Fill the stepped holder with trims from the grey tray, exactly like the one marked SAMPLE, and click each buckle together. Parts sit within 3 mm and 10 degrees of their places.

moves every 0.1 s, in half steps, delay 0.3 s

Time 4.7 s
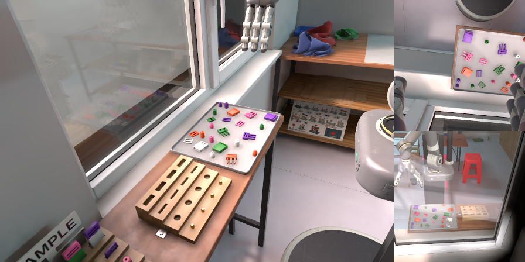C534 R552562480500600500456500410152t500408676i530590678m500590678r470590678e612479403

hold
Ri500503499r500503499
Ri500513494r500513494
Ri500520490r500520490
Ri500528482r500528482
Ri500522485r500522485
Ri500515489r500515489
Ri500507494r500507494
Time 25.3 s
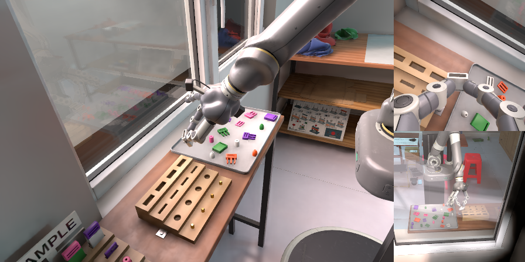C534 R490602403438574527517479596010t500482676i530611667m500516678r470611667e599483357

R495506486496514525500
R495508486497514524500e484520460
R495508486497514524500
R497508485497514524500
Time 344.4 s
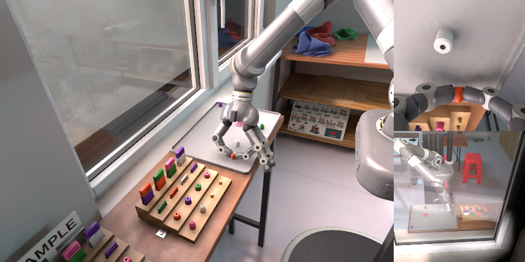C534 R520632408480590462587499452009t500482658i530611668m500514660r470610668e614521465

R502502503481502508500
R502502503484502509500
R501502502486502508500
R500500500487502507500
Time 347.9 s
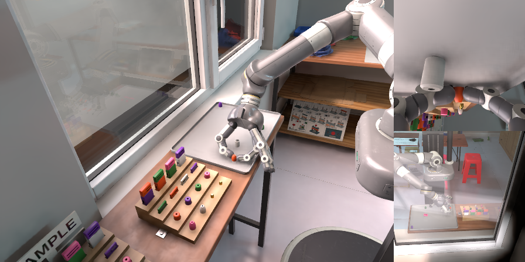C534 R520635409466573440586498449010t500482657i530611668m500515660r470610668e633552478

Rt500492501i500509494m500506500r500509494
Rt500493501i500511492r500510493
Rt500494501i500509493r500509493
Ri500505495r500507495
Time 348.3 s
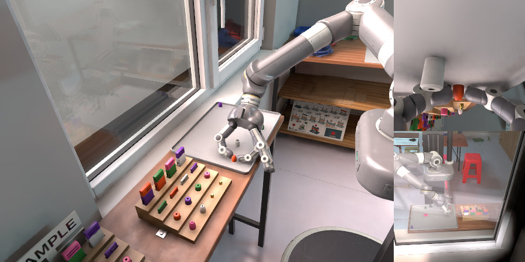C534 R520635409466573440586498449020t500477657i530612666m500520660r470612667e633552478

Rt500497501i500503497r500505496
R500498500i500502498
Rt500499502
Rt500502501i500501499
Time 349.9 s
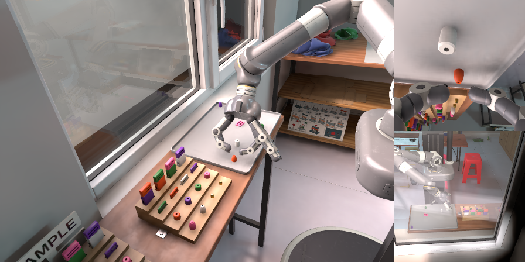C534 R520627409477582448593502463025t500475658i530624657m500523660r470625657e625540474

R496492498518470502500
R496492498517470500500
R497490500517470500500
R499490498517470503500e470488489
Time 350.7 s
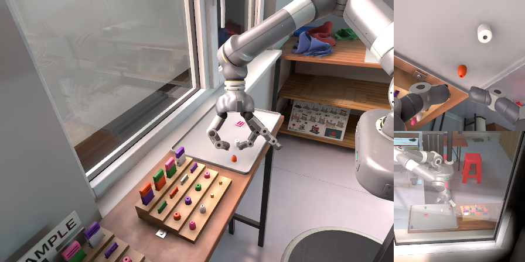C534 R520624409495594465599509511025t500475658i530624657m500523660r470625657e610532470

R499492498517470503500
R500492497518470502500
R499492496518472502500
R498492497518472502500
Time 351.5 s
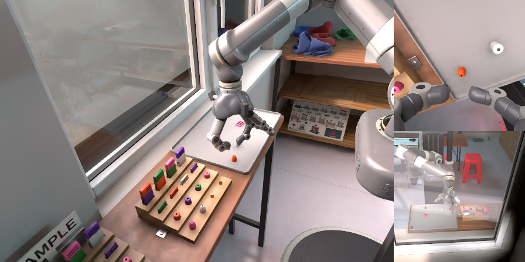C534 R519620408503600492583502556025t500475658i530624657m500523660r470625657e599525463

R500496500508486501500
R500496500506492501500
hold
hold
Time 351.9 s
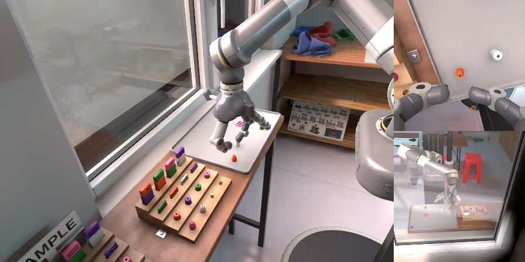C534 R519619408502600502572497569025t500475658i530624657m500523660r470625657e597522461

hold
Rt500498503m500503503
Rt500485513m500517513
Rt500461521m500541520
Rt500445517m500552516
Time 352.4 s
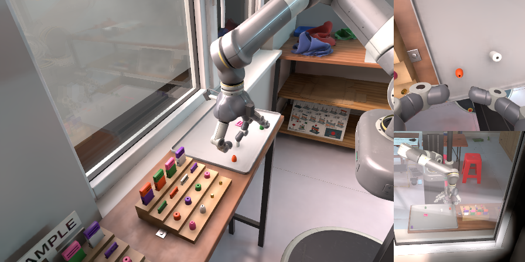C534 R520619408502600502572497569026t500474658i530624657m500523661r470625657e596522461

Rt500450507m500546506
Rt500466498
Rt500482496m500516497
hold
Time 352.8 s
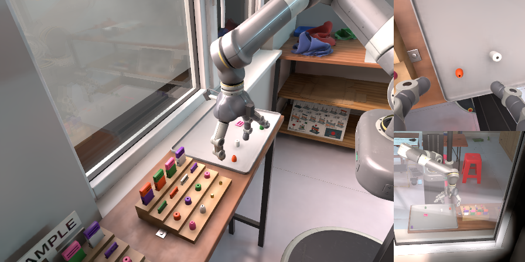C534 R520619408502600502572497569126t500426680i530624657m500575681r470625657e596522461

Rt500496499
Rt500507499m500492499
R500502500t500511500m500489500
R500504500t500510499m500489499
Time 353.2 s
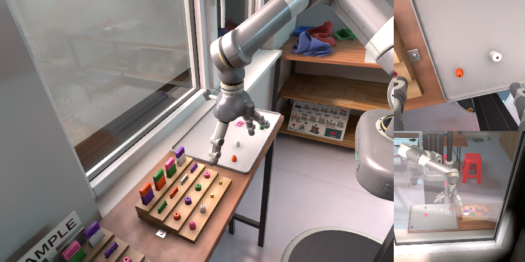C534 R520619408502600502572497569152t500408676i530624657m500590678r470625657e596522461

R500504500t500509499m500489499
R500506500t500508500m500489500
R500508500t500507500m500488500
R500510500t500507499m500487500
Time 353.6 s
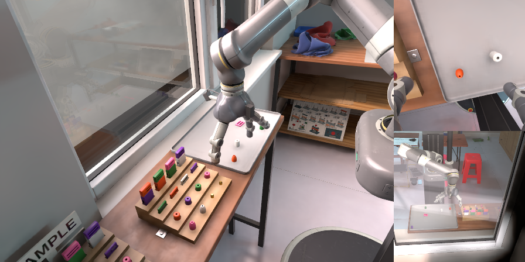C534 R520620408502600502572497569133t500420676i530624657m500576678r470625657e596522461

R502512499t500507499m500488500
R502512499t500507499m500488500
R500514500t500508500m500488500e492512506
R500516500t500509500m500488500e492514506
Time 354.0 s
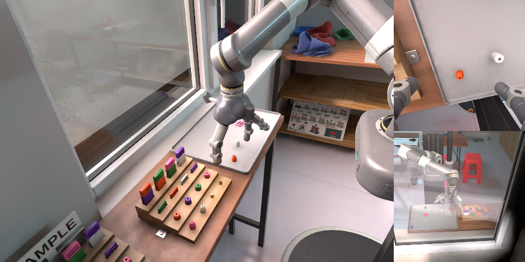C534 R520622408502600502572497569109t500428676i530624657m500561678r470625657e595523461

R500516500502500499500t500510500m500488500e492510503
R500514500t500510500m500488500e493508500
R499512498t500510500m500488500
R500508500t500510500m500488500
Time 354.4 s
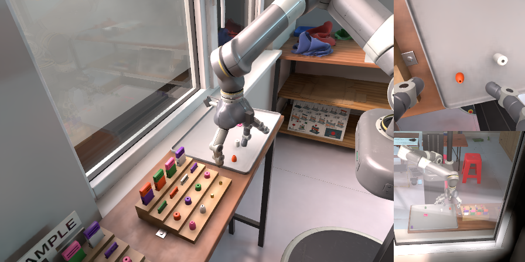C534 R520625408502600502572497569087t500437676i530624657m500547678r470625657e594526462

R500506500t500509500m500488500
Rt500512500m500488500
Rt500512500m500488500
Rt500512500m500495500
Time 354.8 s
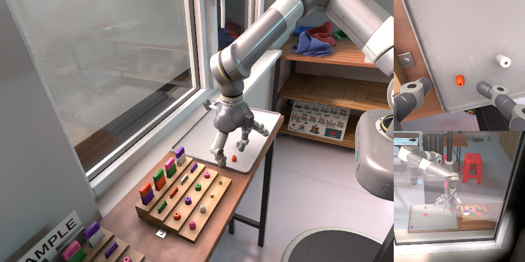C534 R519628408503600503572496569059t500449676i530624657m500531678r470625657e593527462

Rt500512500m500495500
Rt500512500m500498500
Rt500512500
Rt500512500
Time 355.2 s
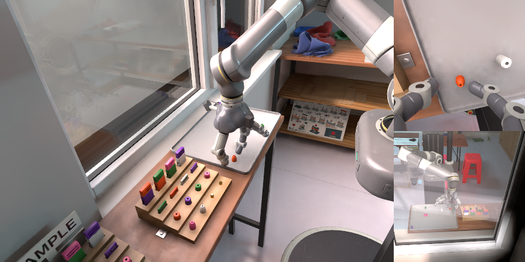C534 R519628408503600503572496569039t500461676i530624657m500523678r470625657e593527462

Rt500503499i500499501m500493498r500499501
Rt500509497i500496504m500482494r500496504
Rt500501500i500501500m500499500r500500499
R501502502498500501500t500508498i500497502m500494498r500499501
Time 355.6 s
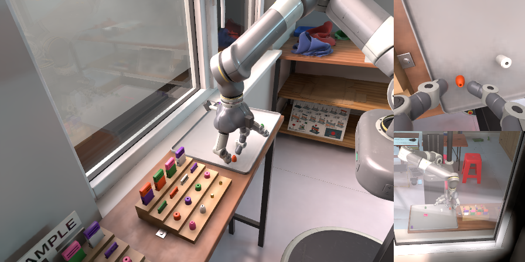C534 R519627408503600503572496569025t500473676i530624657m500521678r470625657e593527462

R502504503t500501501i500502498m500511503r500503497
R503506505498500501500
R502506503
R501506502t500499501r500503497
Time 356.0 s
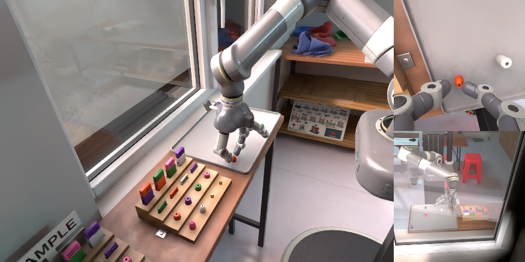C534 R520628408502600502572497569012t500478674i530622659m500514676r470624657e594527463

R500506500r500503497
R500506497r500505496
R502504499498500501500
R500502500r500503497
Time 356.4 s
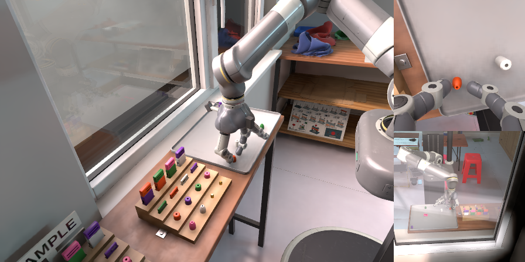C534 R520629409502600502572498569022t500476676i530624657m500521678r470622660e594528463

R498502501
hold
R500502500
R502502499
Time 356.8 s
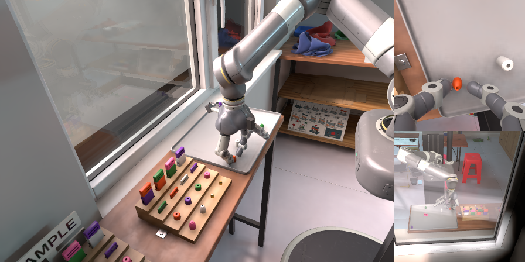C534 R520630409501600501572498569022t500476676i530625657m500521678r470625657e594529464

R502502499
R500500500
hold
hold
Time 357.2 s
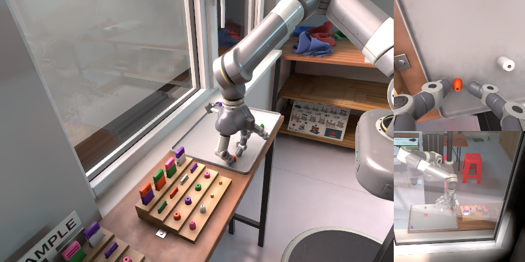C534 R520630409501600501572499569022t500476676i530625657m500521678r470625657e594529464

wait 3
Rt500505500m500496500
hold
hold
Rt500505500m500496500
Rt500505500m500496500
Rm500496500
Rt500501499i500498502m500498499r500498502
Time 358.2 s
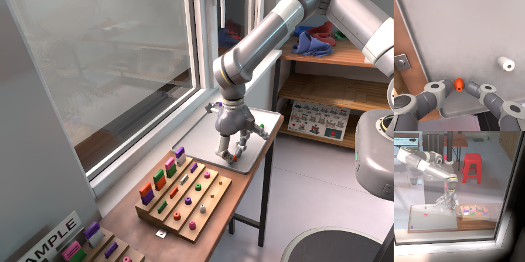C534 R520630409501600501572499569014t500481676i530625657m500518678r470625657e594529464

Ri500495504r500495504
Ri500494505r500493506
Ri500494505r500494505
hold
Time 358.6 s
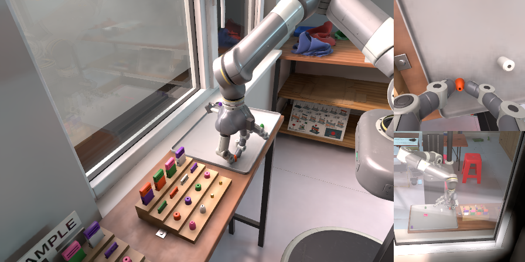C534 R520630409501600501572499569011t500482676i530624657m500517678r470624657e594529464

Ri500497503m500497499r500497502
hold
hold
R500498500t500502500i500501499
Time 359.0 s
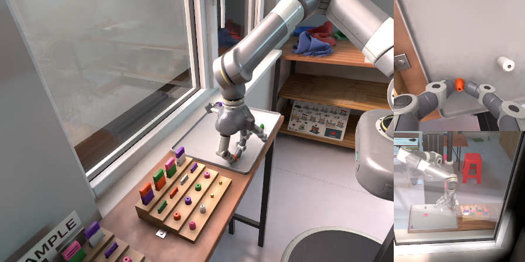C534 R520630409501600501572498569012t500482676i530618663m500517678r470618663e594529464

Ri500503498
R500496500
R500494500
R500494500
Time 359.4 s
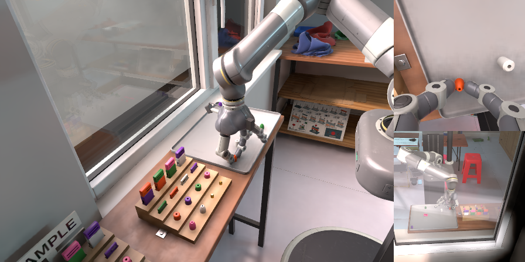C534 R520630409501600501572498569012t500482676i530617664m500517678r470616664e594529464

R500494500
hold
hold
R500498500
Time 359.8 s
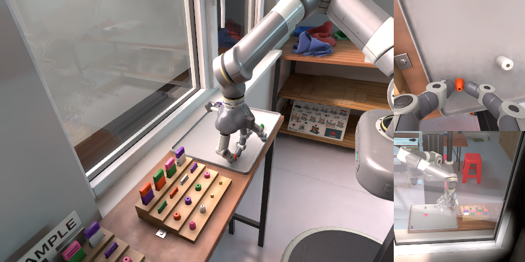C534 R520629409501600501572499569012t500482676i530618663m500517678r470616664e595528464

R500494500
R500486500
R500478500
R499476496
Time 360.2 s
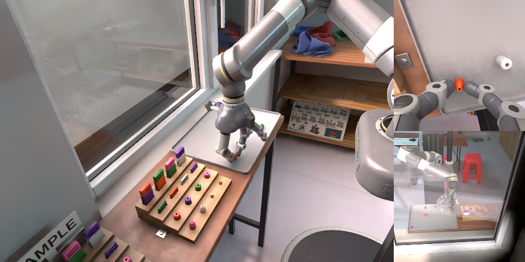C534 R520628409501600501572498569012t500482676i530617663m500517678r470616664e595527463

R493480480500498500500
R486486466502494499500e472494485
R479492456502494499500e460498482
R476496453500494500500e455498478
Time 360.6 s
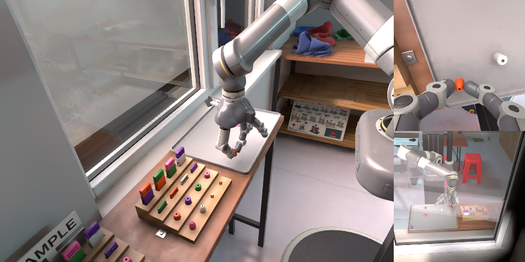C534 R519624407501600501572499570011t500482676i530617663m500517678r470616664e595524461

R475496451500494500500e455498475
R474496450500494500500e454500474
R474496450500492500500e454502474
R474496450500492500500e456502473
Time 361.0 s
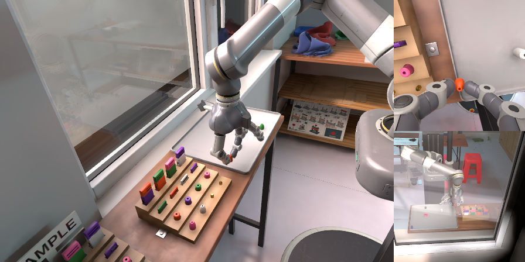C534 R514622397501600502568498573011t500482676i530617663m500517678r470616664e585524457

R475496449501494502500e457502471
R475496449501494502500
R474496450498494501500
R475496451498494501500
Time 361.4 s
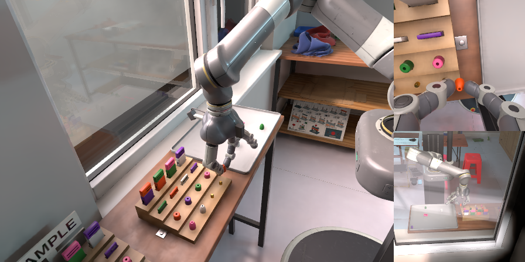C534 R508621385502600503564497576011t500482676i530617663m500517678r470616664e575524450

R479498456500494500500
R482500464500494500500e469510478
R486508473e476514487
R491512484e483512490
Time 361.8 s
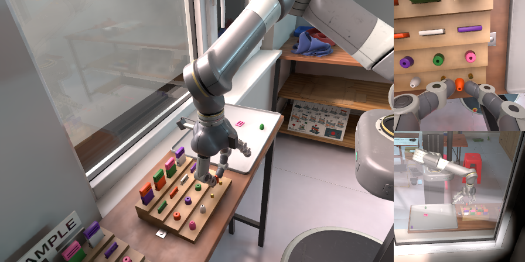C534 R503621375502600503561497579011t500482676i530617663m500517678r470616664e566524443

R497514490
R500514497
hold
R500502500500498500500
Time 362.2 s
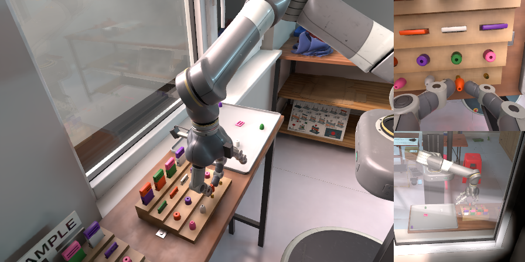C534 R500623370502600503560497580011t500482676i530617663m500517678r470616664e562527440

hold
hold
hold
R503502500
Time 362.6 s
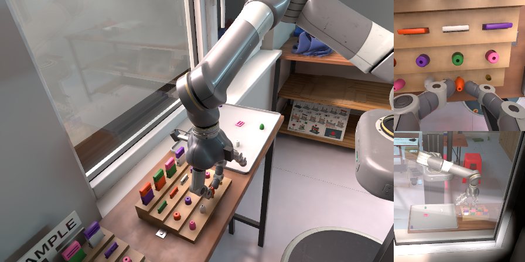C534 R500624370501600503559497581011t500482676i530617663m500517678r470616664e561527440

R502504499
R500506500
R500506500
R500506500
R500506500
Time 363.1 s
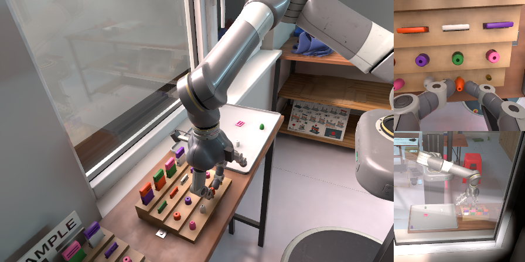C534 R501625370501600503559497581011t500482676i530617663m500517678r470616664e561528441

R500506500
R500506500
R500504500
R500502500
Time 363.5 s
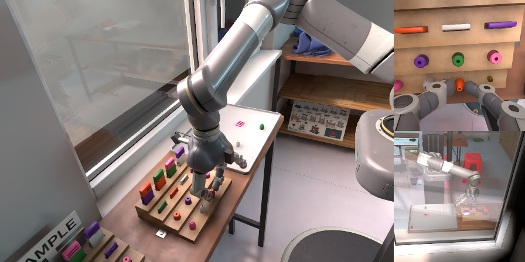C534 R501626370502600503559497581011t500482676i530617663m500517678r470616664e561528441

R500502500
R500502500
R500502500
hold
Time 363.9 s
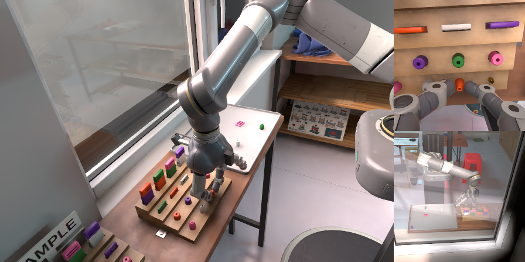C534 R501627370501600503559497581011t500482676i530617663m500517678r470616664e560529441

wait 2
Ri500501499m500499500
Rt500501500i500501500m500499500
Rt500498500m500502500
Rt500497500i500501499m500503500
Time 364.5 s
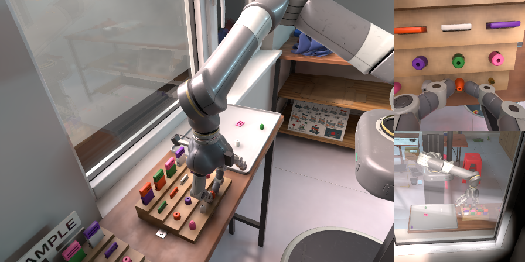C534 R501628370501600503559497581012t500482676i530617664m500517678r470616664e560529441

Rt500497500
Rt500497500i500502499m500501500r500502499
Ri500504497r500505496
Ri500505496r500506495
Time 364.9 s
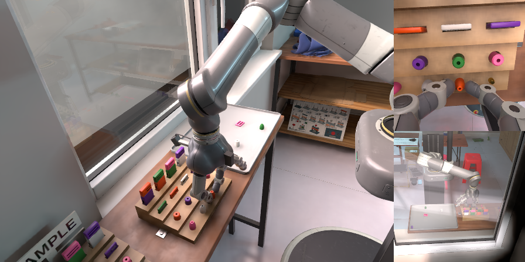C534 R501628370501600503559497581015t500480676i530617663m500519678r470616664e560529441

R500498500i500504496r500506495
R500494500
R500488500i500503497r500503498
R501484502i500503497
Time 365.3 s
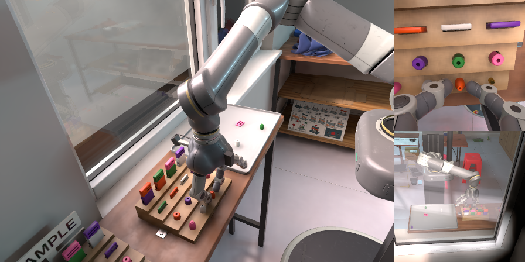C534 R501627370501600503559497581018t500478676i530621660m500520678r470623659e560529441

R501480502i500503497
R501478502i500503497e506492501
R500482500i500503497e504496502
Ri500503497
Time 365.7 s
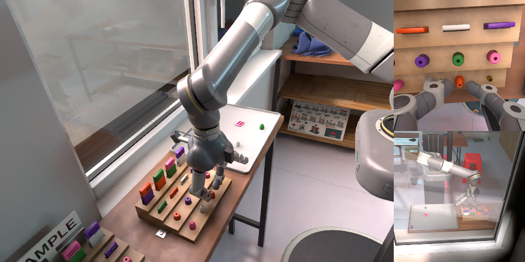C534 R501624370501600503559497581018t500478676i530619662m500520678r470625657e562527440

Ri500503497
Ri500503497
hold
R502490503i500505496
R501474509
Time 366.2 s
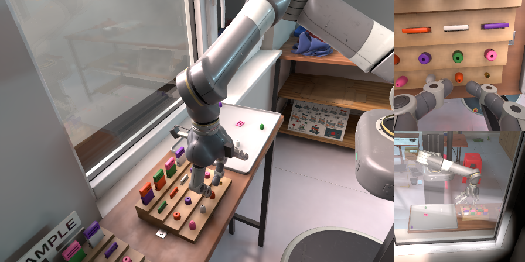C534 R501622370501600503559497581018t500478676i530616664m500520678r470625657e562526440

R504470529
R508478559i500505496e539494534
R510486579i500504496e548504547
R513490589500498500500e552506549
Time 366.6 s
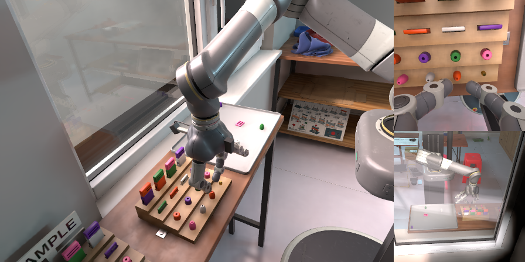C534 R501617373501600503559497581018t500478676i530620661m500520678r470625657e565523442

R513492589t500499500i500504496m500501500e554506548
R511492588500498500500e552506542
R511492591e554508538
R516494594502498499500e556510536
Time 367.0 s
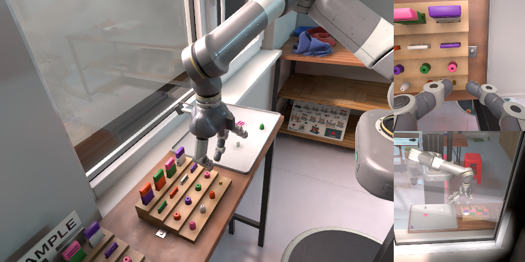C534 R504615392501600503558498581019t500478676i530620661m500520678r470625657e577524452

R517494596e556512536
R516494594e553512533
R515494593500498500500i500505496e551512527
R514492588e546512523
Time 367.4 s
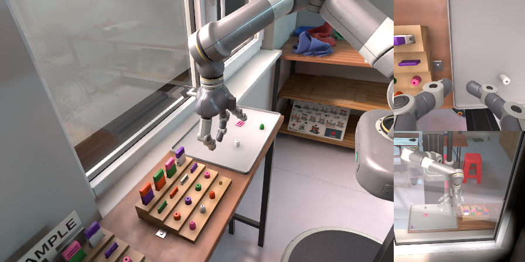C534 R507613413501600503557498582020t500477676i530621660m500521678r470625657e590527461

R513494587i500503497e541514520
R512500589502498499500e537518520
R510506589e533522518
R506508591e527524517
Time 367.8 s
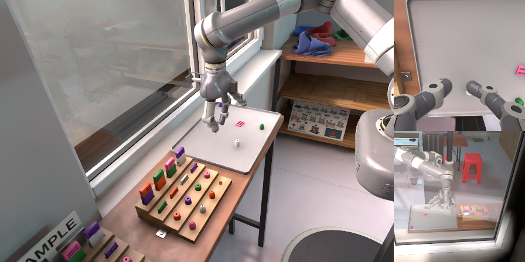C534 R511612433501600502556498583020t500477676i530625657m500521678r470625657e602530467

R506508591e524526517
R508506590500498500500e523524515
R509506592e522524514
R506506591e517526513
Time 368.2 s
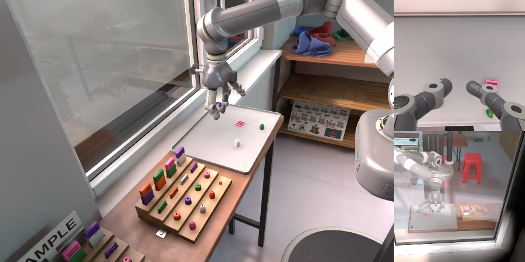C534 R513613454501600502555498584020t500477676i530625657m500521678r470625657e608536471

R504508591503498500500e510528510
R504508591e507526510
R506508591e504526509
R508510590500498500500e501528509
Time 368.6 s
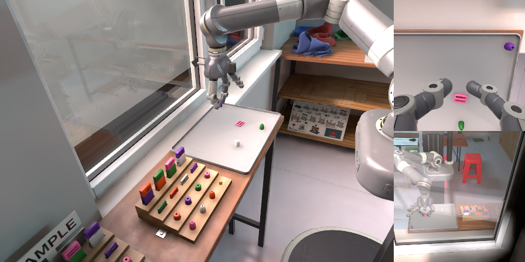C534 R514615474501600502553498585020t500477676i530625657m500521678r470625657e612542474

R508522576e499530508
R503534552e499532508
R501540526e500530507
R500536507e503522505
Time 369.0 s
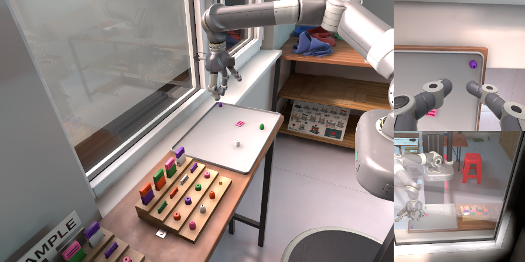C534 R516618494501600501552498585020t500477676i530625657m500521678r470625657e612549476

R500524500503500500500e502514503
hold
R500502500
hold
